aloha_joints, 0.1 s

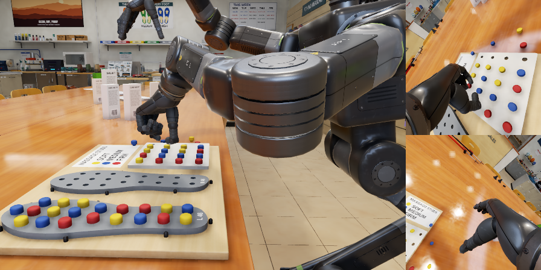R joints 113 27 -64 86 -113 102 -129, 583 -118 323, 0 0 -100, 100 0 0, 96, tips 15 -12 123, 21 106 124, 4 106 125, -13 107 122, -28 104 102. L joints 78 47 -69 119 60 -69 31, 484 103 53, 0 1 -100, -78 63 1, 14, tips 17 -26 106, 18 -65 107, 7 -43 74, -10 -40 66, -21 -40 59. Torso joints 178. Camera 346 770 230, 6 -97 -22, -100 -6 1
[1.358, 0.814, -1.204, 2.074, 1.056, -1.207, 0.538, 0.14, 0.017, -0.026, 0.106, 0.018, -0.065, 0.107, 0.007, -0.043, 0.074, -0.010, -0.040, 0.066, -0.021, -0.040, 0.059, 1.967, 0.465, -1.111, 1.493, -1.973, 1.785, -2.246, 1.00, 0.015, -0.012, 0.123, 0.021, 0.106, 0.124, 0.004, 0.106, 0.125, -0.013, 0.107, 0.122, -0.028, 0.104, 0.102, 0.178]

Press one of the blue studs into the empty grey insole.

[1.344, 0.813, -1.210, 2.064, 1.042, -1.193, 0.532, 0.13, 0.017, -0.027, 0.106, 0.018, -0.065, 0.107, 0.006, -0.043, 0.073, -0.010, -0.040, 0.065, -0.021, -0.039, 0.059, 1.967, 0.465, -1.111, 1.493, -1.973, 1.785, -2.246, 1.00, 0.015, -0.012, 0.123, 0.021, 0.106, 0.124, 0.004, 0.106, 0.125, -0.013, 0.107, 0.122, -0.028, 0.104, 0.102, 0.178]
